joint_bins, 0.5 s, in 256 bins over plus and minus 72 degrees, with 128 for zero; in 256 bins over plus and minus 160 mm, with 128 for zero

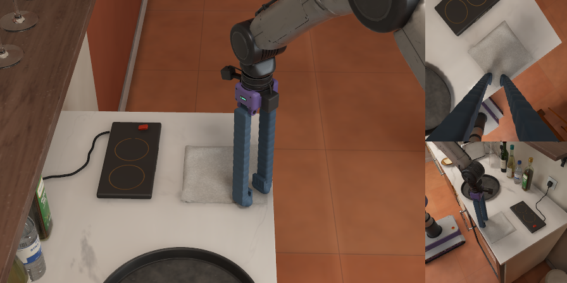R joints 57 49 87 0 44 -12, 465 -662 938, 0 0 -100, -71 -71 0, 34. Torso joints 266. Camera 508 482 2085, 3 -75 -66, -100 -3 -1

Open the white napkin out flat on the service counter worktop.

123 121 144 128 119 133 45 128
